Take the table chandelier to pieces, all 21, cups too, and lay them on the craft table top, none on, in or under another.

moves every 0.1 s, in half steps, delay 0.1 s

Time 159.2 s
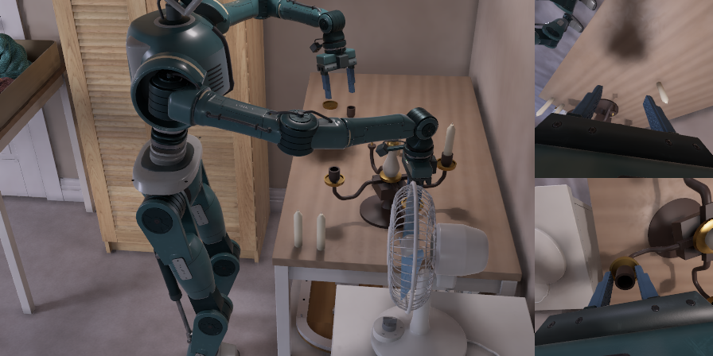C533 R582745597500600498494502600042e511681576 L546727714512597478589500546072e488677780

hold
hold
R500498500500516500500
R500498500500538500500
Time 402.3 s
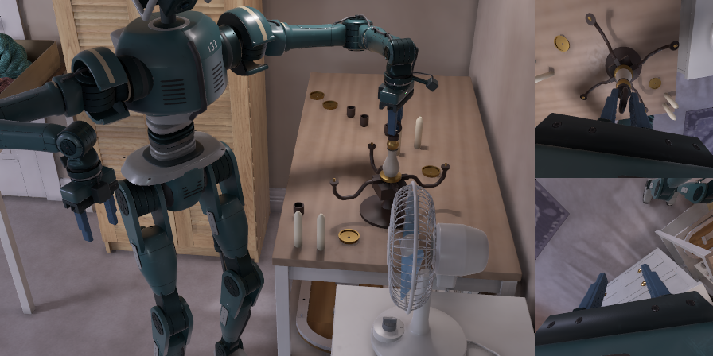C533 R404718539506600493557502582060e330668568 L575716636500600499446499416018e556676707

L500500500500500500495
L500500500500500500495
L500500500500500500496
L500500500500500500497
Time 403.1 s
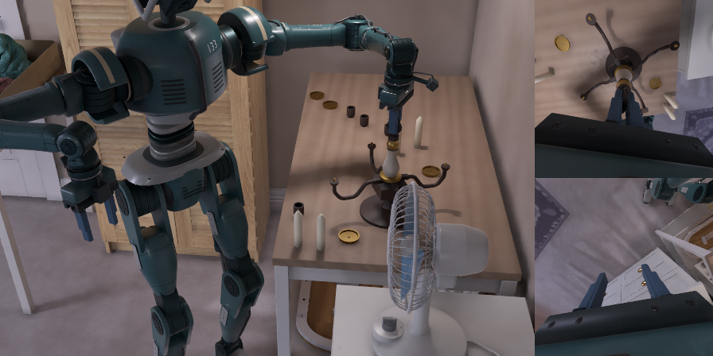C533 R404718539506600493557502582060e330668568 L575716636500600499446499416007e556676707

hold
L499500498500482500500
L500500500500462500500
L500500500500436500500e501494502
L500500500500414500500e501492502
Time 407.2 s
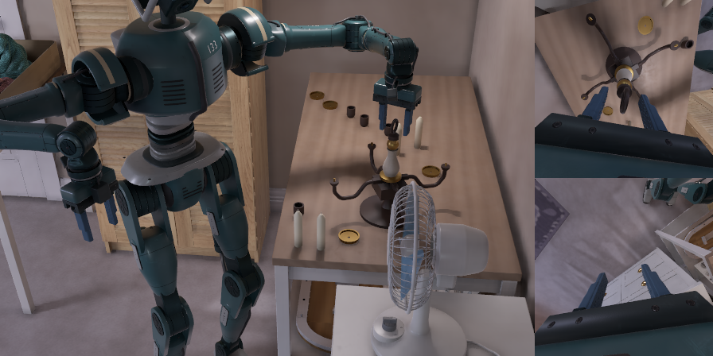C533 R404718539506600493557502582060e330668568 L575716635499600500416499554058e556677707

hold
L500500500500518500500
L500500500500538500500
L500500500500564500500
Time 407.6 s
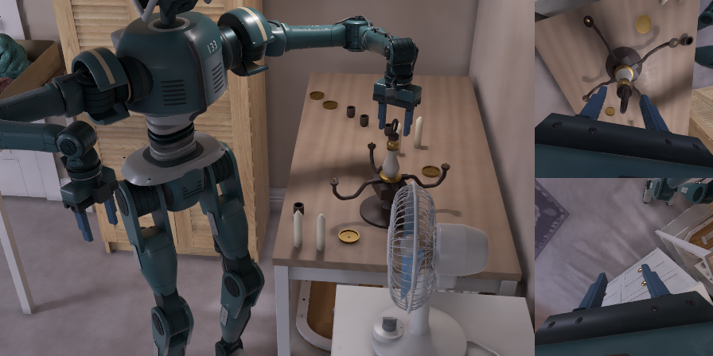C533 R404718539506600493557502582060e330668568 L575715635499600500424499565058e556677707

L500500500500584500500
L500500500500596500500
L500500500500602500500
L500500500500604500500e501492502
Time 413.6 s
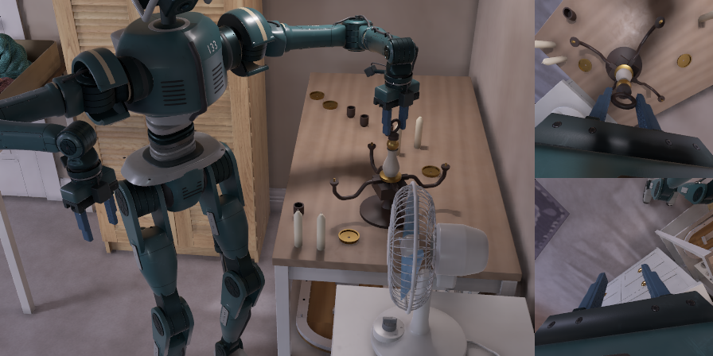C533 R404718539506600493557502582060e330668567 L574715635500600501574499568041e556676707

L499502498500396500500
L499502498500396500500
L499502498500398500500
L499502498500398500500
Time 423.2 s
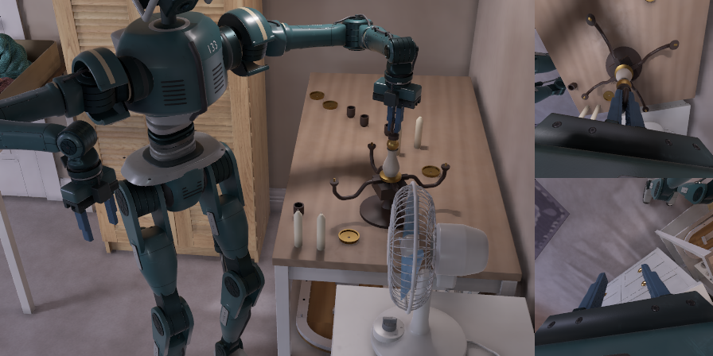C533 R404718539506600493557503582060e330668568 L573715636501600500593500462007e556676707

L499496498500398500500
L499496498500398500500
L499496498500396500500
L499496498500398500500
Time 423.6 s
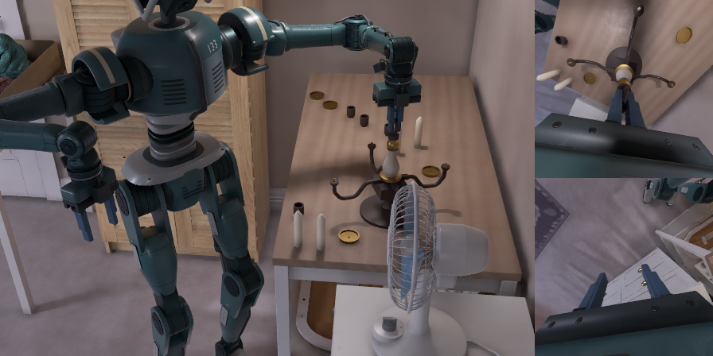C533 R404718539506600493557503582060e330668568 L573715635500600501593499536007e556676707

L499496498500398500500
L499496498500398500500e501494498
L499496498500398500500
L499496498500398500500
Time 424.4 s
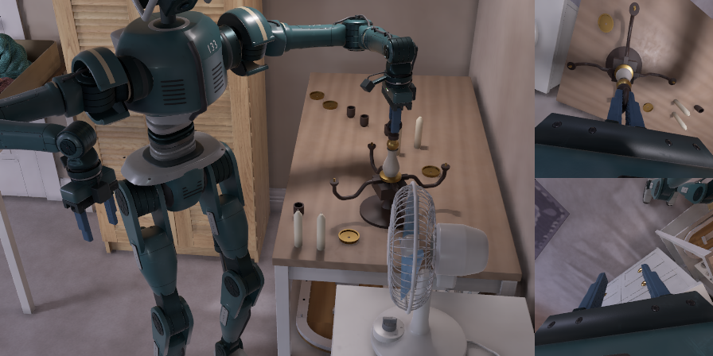C533 R404718539506600493557502582060e330668568 L574715635499600500470499595007e556677707

L500496500500406500500
L500496500500414500500
L500496500500436500500e501494502
L500496500500460500500
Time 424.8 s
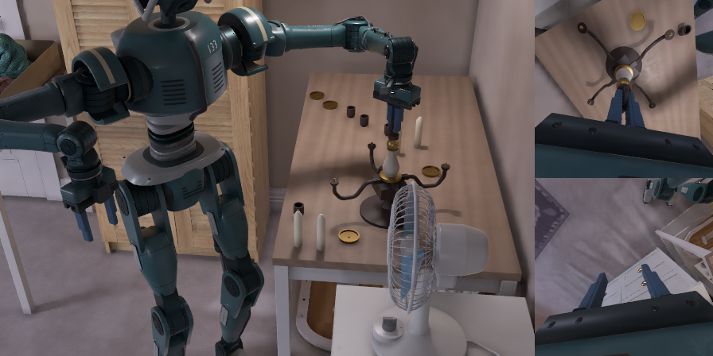C533 R404718539506600493557502582060e330668568 L575715635499600500421499561007e556677707

L500496500500480500500
hold
hold
L499498498500500500540
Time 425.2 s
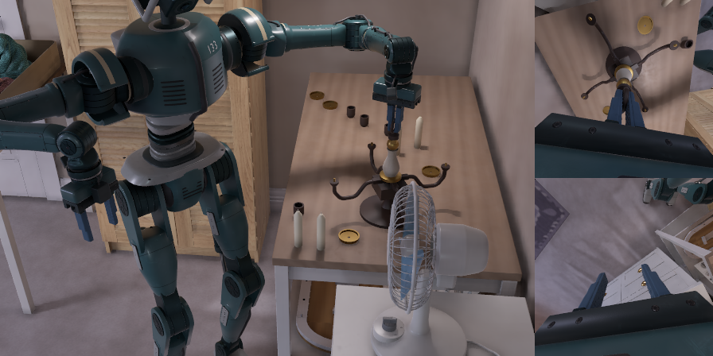C533 R404718539506600493557502582060e330668567 L575715635499600500416499554007e557676707

L499500498500500500540
L499500498500500500540
L500502500500500500540
hold
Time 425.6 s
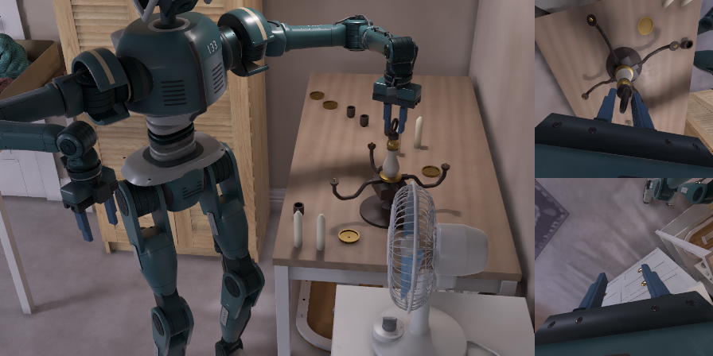C533 R404718539506600493557502582060e330668567 L575715635499600500416500554036e557676706

hold
hold
hold
hold
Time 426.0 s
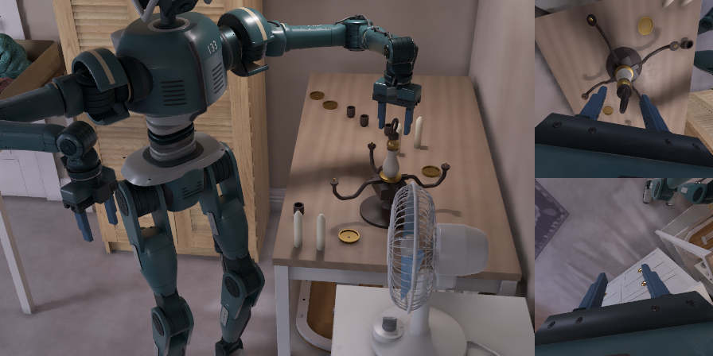C533 R404718539506600493557502582060e330668567 L575715635499600500416500554058e557676707

L500500500500518500500
L500500500500540500500
L500500500500566500500
L500500500500584500500
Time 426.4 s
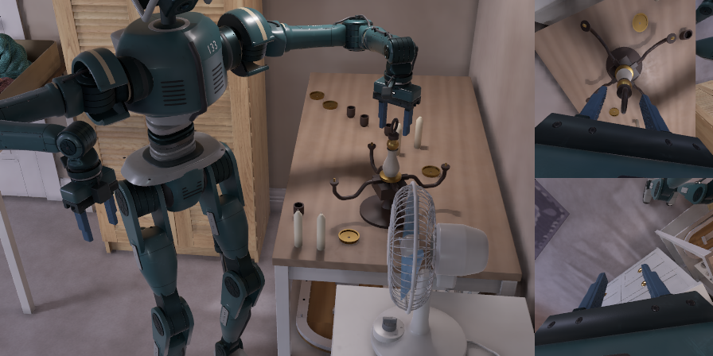C533 R404718539506600493557502582060e330668567 L575715635499600500428500569058e557676707

L500500500500596500500
L498500501500600500500
L498500501500602500500
L500500500500604500500
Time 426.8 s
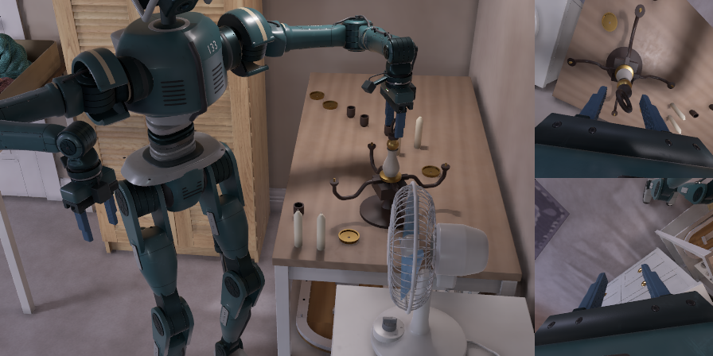C533 R404718539506600493557502582060e330668567 L574715635500600500500500600058e556677707

L500500500500602500500e500494500
L500500500500602500500e500492500
L500500500500602500500
L500500500500602500500
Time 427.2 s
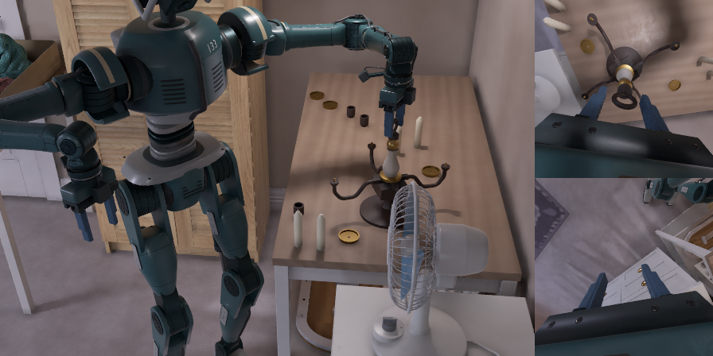C533 R404718539506600493557503582060e330667568 L573715635500600500561500579058e556676707

L500500500500602500500
L500500500500602500500
L500500500500604500500
L500500500500604500500
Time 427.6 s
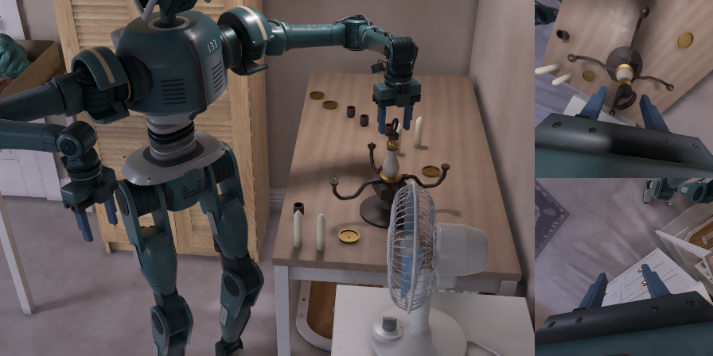C533 R404718539506600493557502582060e330667568 L573715635500600500600500506058e556676707

L500500500500602500500
L500500500499600498500e501494502
L500500500499602498500e501492502
L500500500500604500500
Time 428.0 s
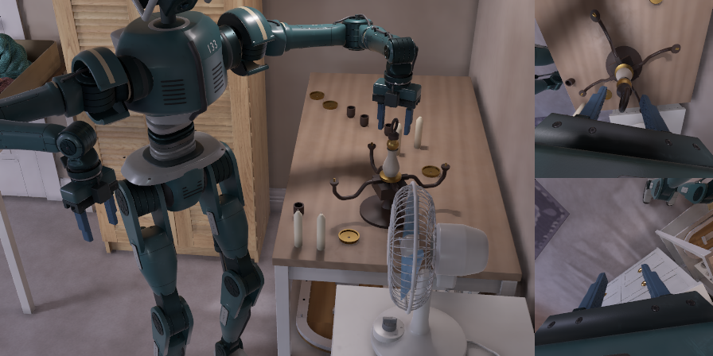C533 R404718539506600493557502582060e330668568 L573715636501600500583499444058e556676707

L500500500500602500500
L500500500500602500500
L500500500500602500500
L500500500500602500500
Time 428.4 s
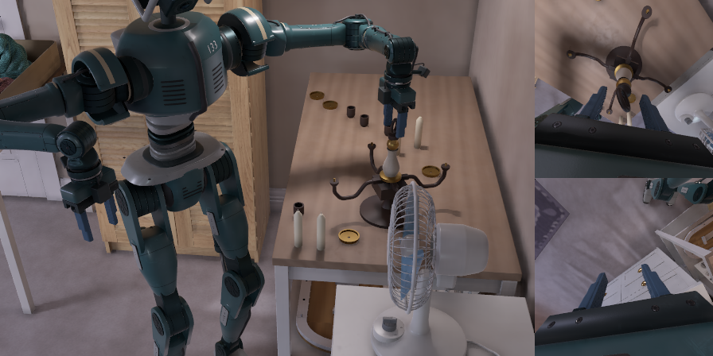C533 R404718539506600493557502582060e330668568 L574715636500600499512499401058e557676707

L500500500499594498500
L502500499499584498500
L502500499500564500500
L500500500500540500500
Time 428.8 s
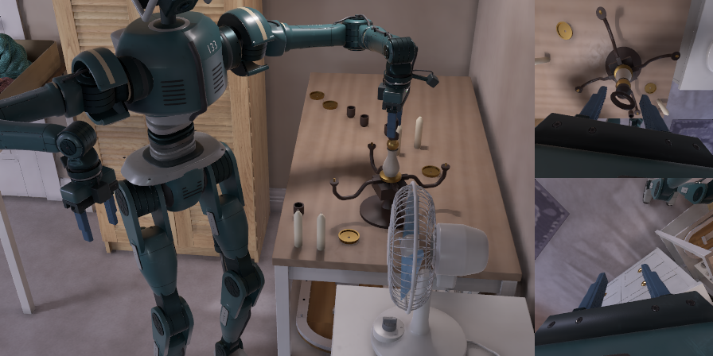C533 R404718539506600493557502582060e330668568 L575715636500600499454499411058e557676707

L500500500500520500500
L500500500
hold
hold
L500500500500500500495
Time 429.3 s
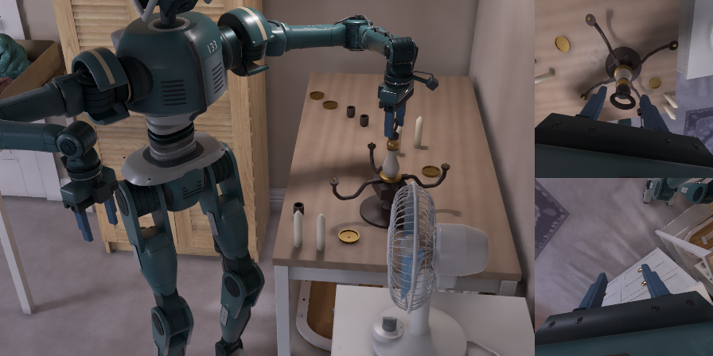C533 R404718539506600493557502582060e330668568 L575715636500600499446499416058e557676707

hold
L500500500500500500495
L500500500500500500495
L500500500500500500495
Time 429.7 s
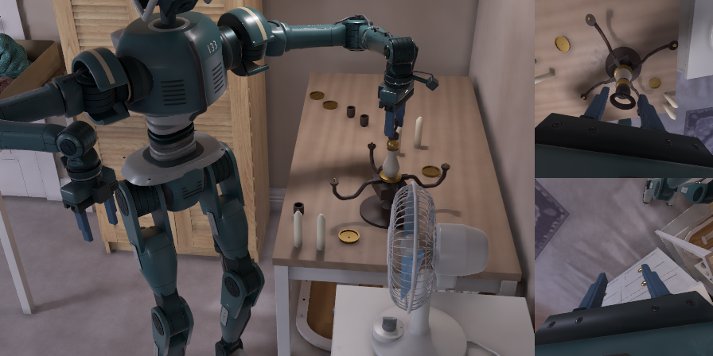C533 R404718539506600493557502582060e330668568 L575715636500600499446499416048e557676707

L500500500500500500495
L500500500500498500495
L499500498500500500495
hold
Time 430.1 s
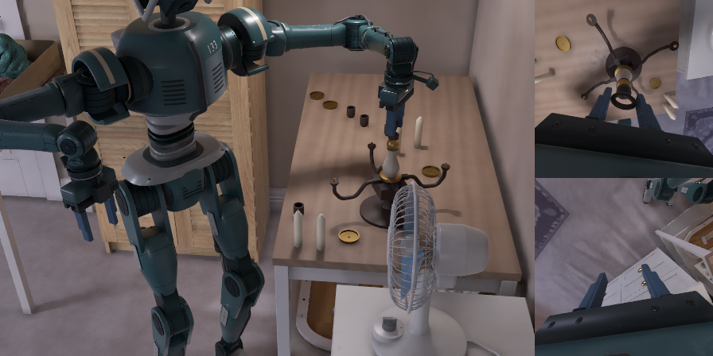C533 R404718539506600493557503582060e330668568 L575715636500600499446500416041e557676707

hold
L498500499500500500495
hold
hold
L498496499
L498494499
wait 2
L499494498500482500500
L499494498500460500500e501492502
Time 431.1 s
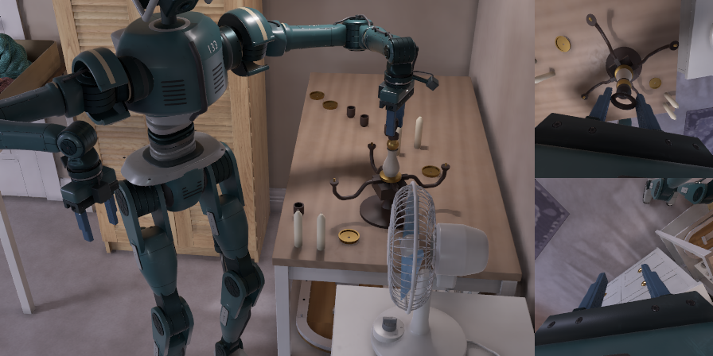C533 R404718539506600493557503582060e330668568 L575715636500600499447500415041e557676707

L499494498500434500500
L499494498500414500500
L497494497500404500500
L497494497499398498500
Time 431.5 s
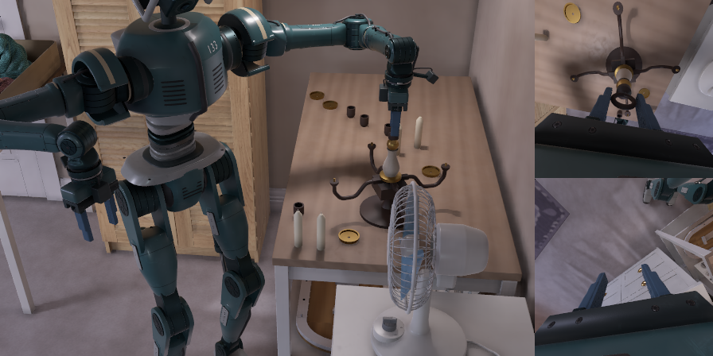C533 R404718539506600493557503582060e330668567 L574715637500600500505500400041e557676707

L497494497499398498500
L497494497500398500500
L499494496498398501500
L499494496498398501500
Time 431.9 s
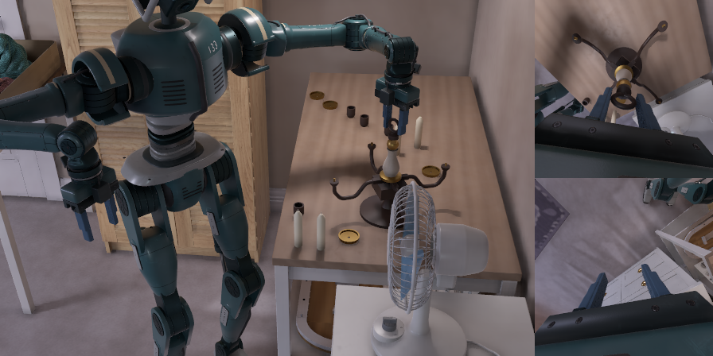C533 R404718539506600493557503582060e330668567 L574715636501600500572500431041e557676707

L499494496500398500500e501494498
L499494496500398500500
L499494496498398501500
L501494496498396499500
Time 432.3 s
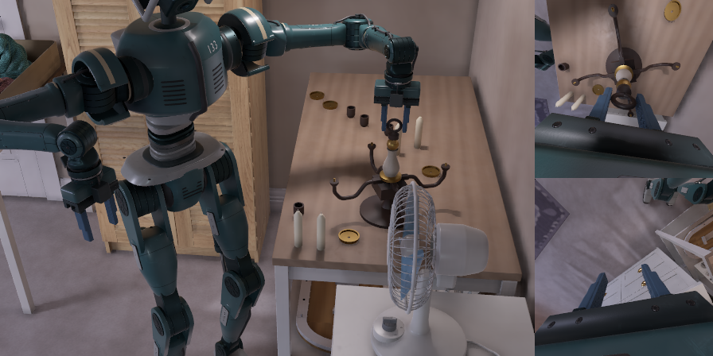C533 R404718539506600493557503582060e330668567 L573715636500600501599500490041e557676707

L501494496499398498500
L501494496499396498500
L501494496499396498500
L501494496498398499500
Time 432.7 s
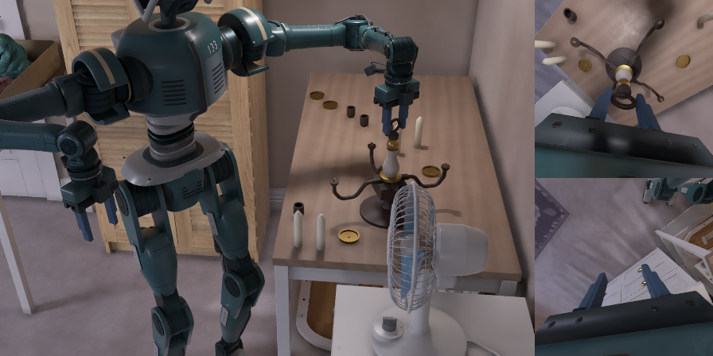C533 R404718539506600493557503582060e330668567 L573715635500600502579499561041e557676707

L501494496498398499500
L501494498499396498500e500494500
L499496498500398500500e500494500
L500500500500396500500e500498500
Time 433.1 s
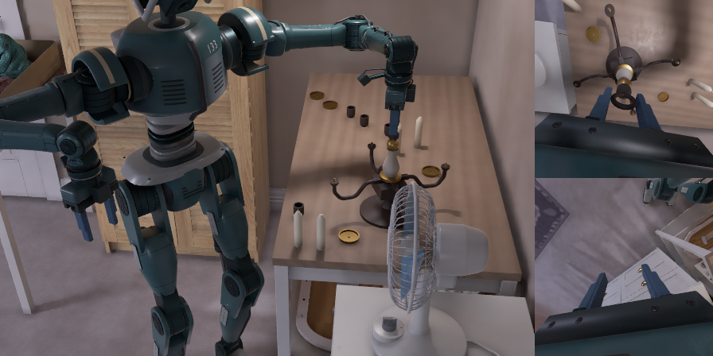C533 R404718539506600493557503582060e330668568 L574714634500600501517499599041e557676706

L501502502500396500500e500502500
L502500499500398500500
L500498500500406500500
L500498500500416500500
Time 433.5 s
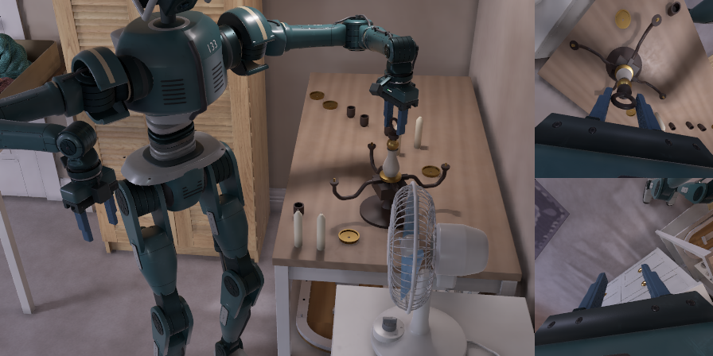C533 R404718539506600493557502582060e330668568 L575714635499600501445499584041e557676706

L500500500500436500500
L500500500500460500500
L498500501500480500500
hold
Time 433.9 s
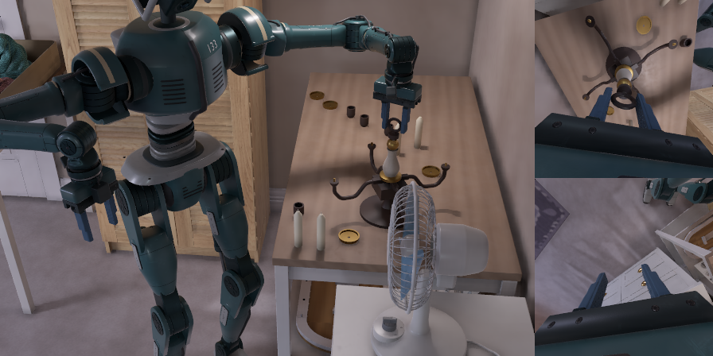C533 R404718539506600493557502582060e330668568 L575714635499600500416499554041e557677706

hold
L500502500500500500517
hold
L498502501
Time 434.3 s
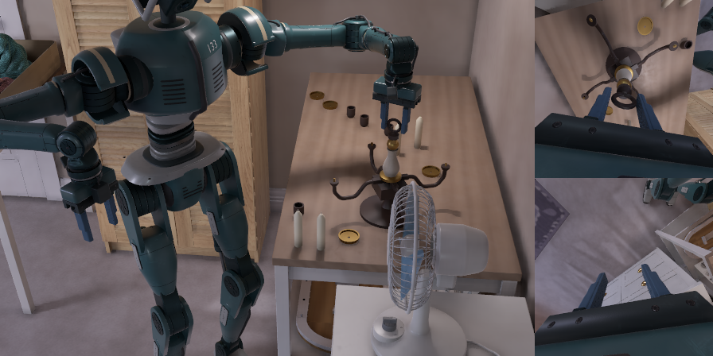C533 R404718539506600493557502582060e330668568 L575714635499600500416499554048e557677706

hold
hold
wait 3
L500500500500518500500
L500500500500540500500
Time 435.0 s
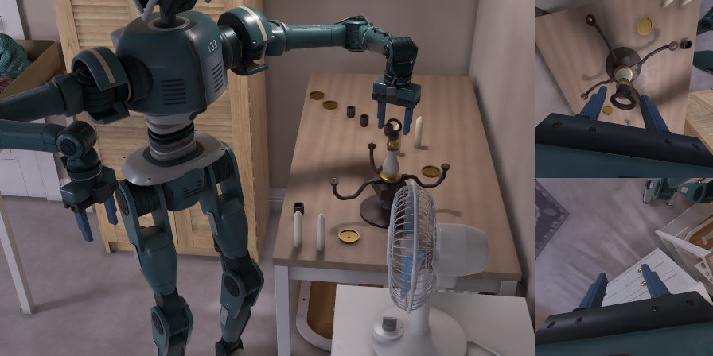C533 R404718539506600493557502582060e330668568 L575715635499600500416499555058e556677706

L502500499500564500500
L502500499500584500500
L500500500500596500500
L500500500500602500500e501492502
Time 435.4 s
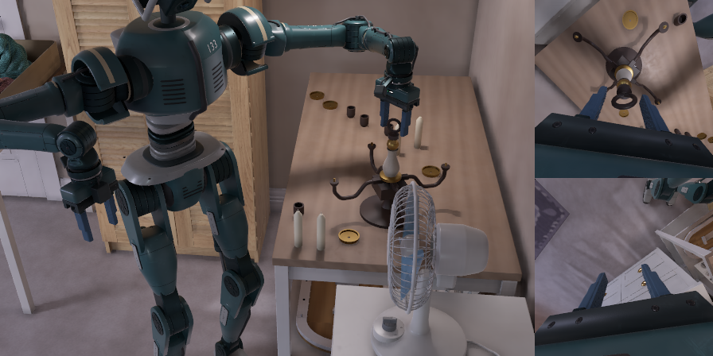C533 R404718539506600493557502582060e330668568 L575715635499600500455499589058e557677706

L500500500500602500500
L500500500500602500500
L498500501500604500500
L500500500500604500500
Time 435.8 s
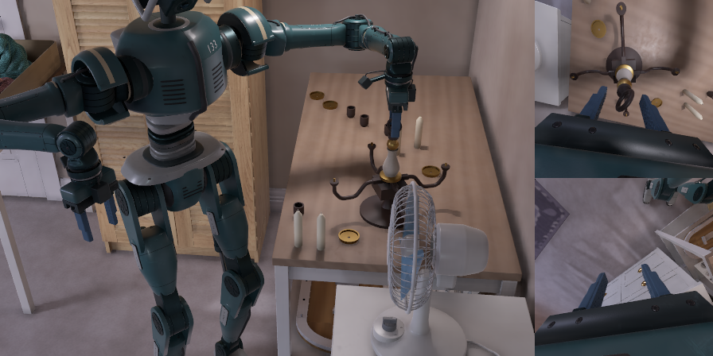C533 R404718539506600493557502582060e330668568 L574715635500600501528499596058e557676707

L500500500500602500500
L500500500500600500500
L500500500500602500500
L500500500500604500500
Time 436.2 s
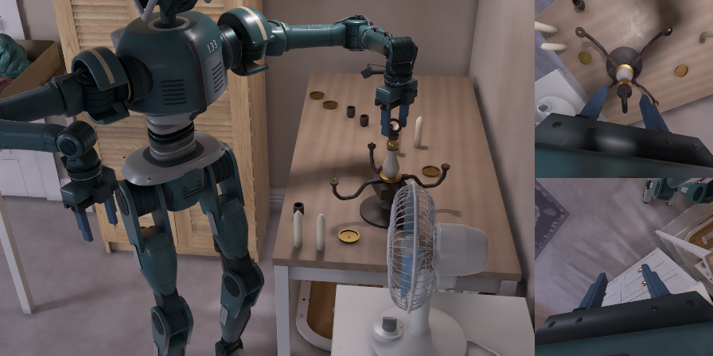C533 R404718539506600493557502582060e330668568 L573715635500600501581499559058e556676707

L500500500500602500500e501494502
L500500500500602500500
L500500500500602500500
L500500500500602500500
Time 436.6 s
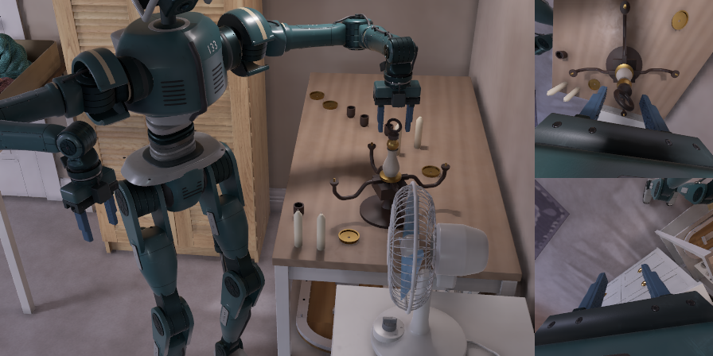C533 R404718539506600493557502582060e330668568 L573715636501600500598499478058e557676707

L500500500500602500500
L500500500500602500500
L500500500500602500500
L502500499499602498500
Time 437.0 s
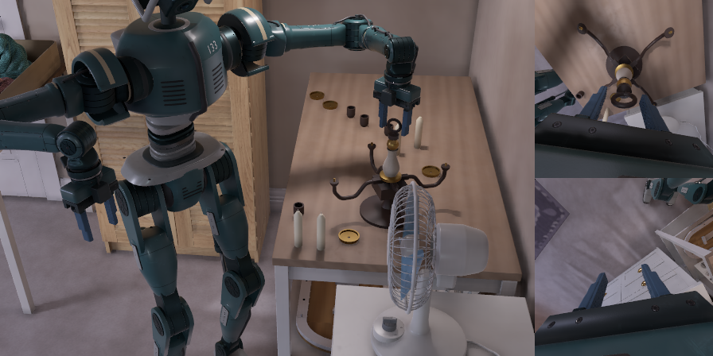C533 R404718539506600493557502582060e330668567 L573715636500600500556500417058e557676707

L502500499499602498500e500494500
L500502500500602500500e500492500
L500500500500594500500
L501500502500584500500
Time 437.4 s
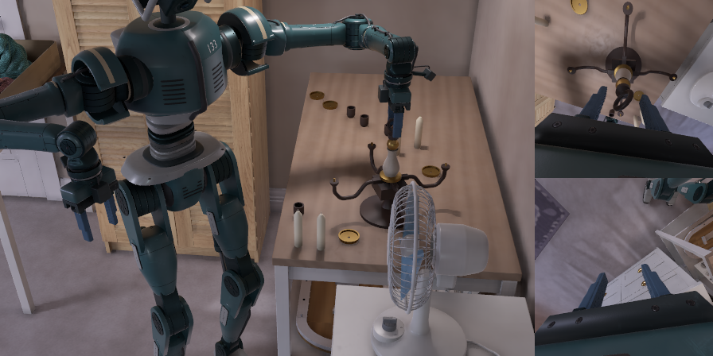C533 R404718539506600493557502582060e330667568 L574715636501600499485499401058e557675707

L500500500500564500500
L500500500500540500500
L500500500500520500500
hold
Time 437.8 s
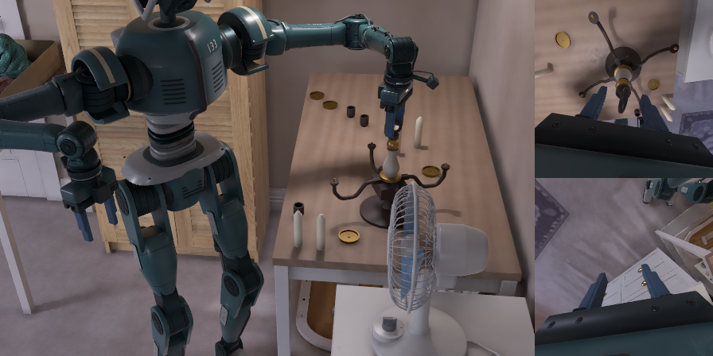C533 R404718539506600493557502582060e330667568 L575715636500600499447499415058e556676707

hold
L500500500500498500495
hold
L500500500500500500495
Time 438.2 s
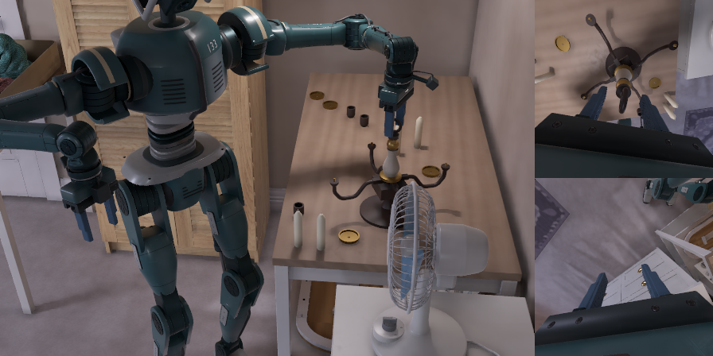C533 R404718539506600493557502582060e330667568 L575715636500600499446499416055e556676707

L500500500500500500495
L500500500500500500495
L500500500500500500495
L500500500500500500495
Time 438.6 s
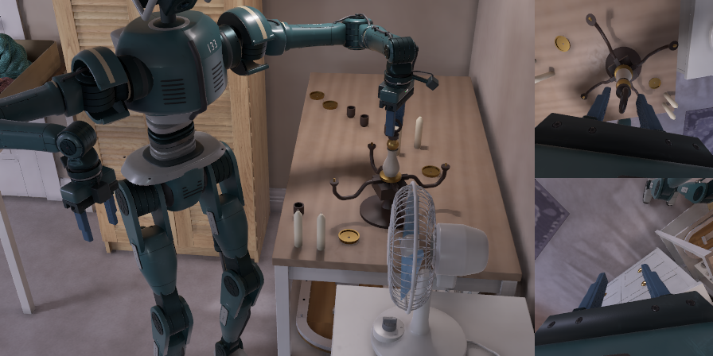C533 R404718539506600493557502582060e330667568 L575715636500600499446499416043e556676707

L500500500500500500495
L500500500500500500495
L500500500500500500495
L500500500500500500495
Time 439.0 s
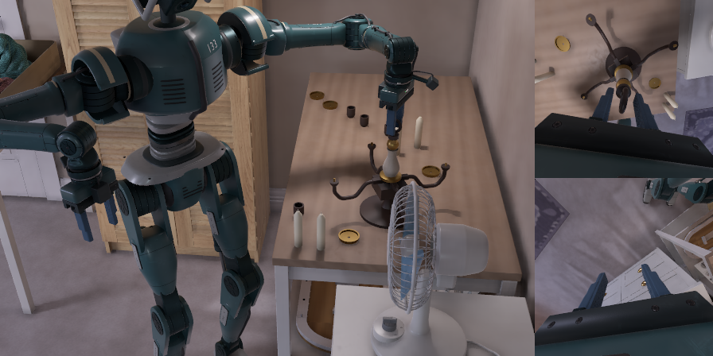C533 R404718539506600493557502582060e330667568 L575715636500600499446499416035e556676707

L500500500500500500495
L500500500500500500495
L500500500500500500495
L500500500500500500495
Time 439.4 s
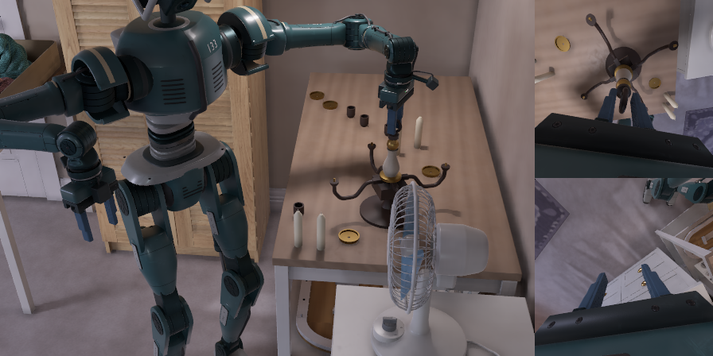C533 R404718539506600493557502582060e330667568 L575715636500600499446499416025e556676707

L500500500500500500495
L500500500500500500495
L500500500500500500495
L500500500500500500495
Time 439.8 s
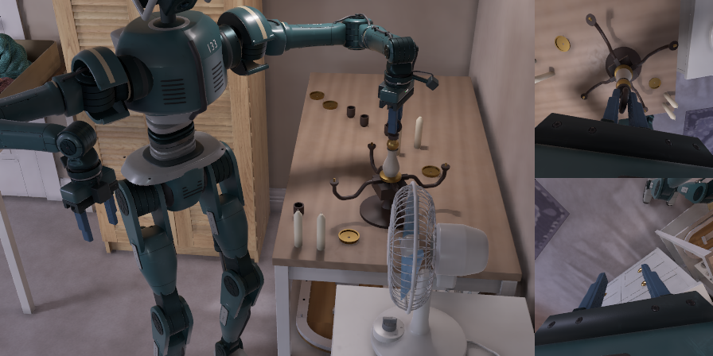C533 R404718539506600493557502582060e330667568 L575715636500600499446499416013e556676707

L500500500500500500496
L500500500500500500497
hold
L499500498500500500497
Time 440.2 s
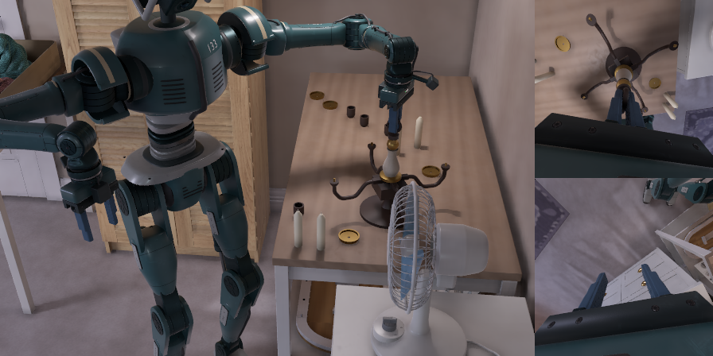C533 R404718539506600493557502582060e330667568 L575715636500600499446499416008e556676707

hold
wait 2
L499498498
L499496498
hold
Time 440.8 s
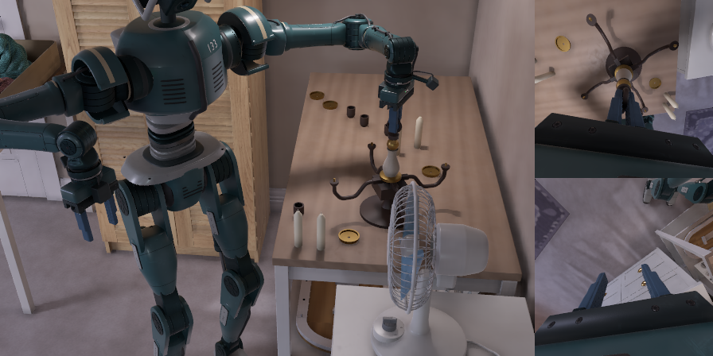C533 R404718539506600493557503582060e330667568 L575715636500600499446500416007e557676707

hold
hold
L498498499500482500500
L498498499500460500500
L498498499498436501500
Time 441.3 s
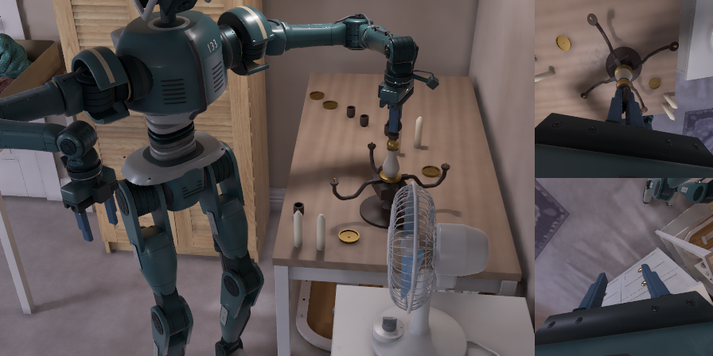C533 R404718539506600493557503582060e330667568 L575714636501600500454500411007e557676706

L500500500498416501500
L501500502500402500500
L501500502500398500500
L500498500500396500500
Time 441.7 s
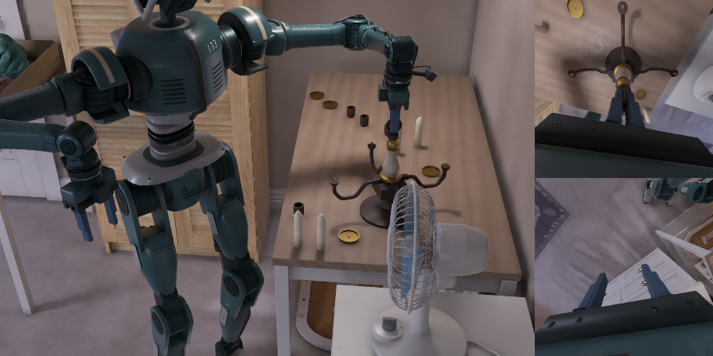C533 R404718539506600493557502582060e330667568 L574714636501600500515499401008e556676707

L498498499500398500500e501494502
L498498501500398500500
L500498500500398500500
L502498499500396500500
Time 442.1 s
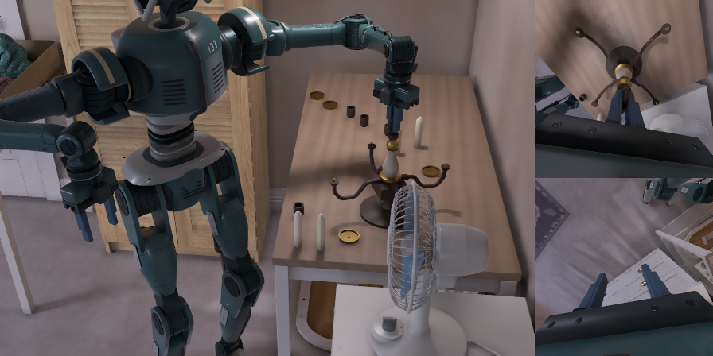C533 R404718539506600493557502582060e330668568 L573714636501600500578499438007e557676707

L502500499500398500500
L500500500500396500500
L498500501500396500500
L500500500500398500500
